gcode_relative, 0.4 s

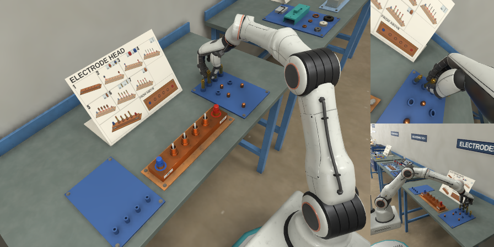R 753 -253 63, 1 0 -100, 99 12 1, 5, tips 22 55 176, 34 82 178, 9 80 178, -14 57 90, -30 56 81. Base. Camera 46 449 826, 54 -41 -73, -66 -75 -7

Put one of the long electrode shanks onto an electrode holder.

G91 G1 X-1.3 Y2.6 Z40.0 A0.0 B0.0 C0.0 S0.0
M100 (index) -0.9 -2.0 -0.5
M100 (ring) 0.1 1.0 -6.1
M100 (little) -0.7 1.6 -4.8
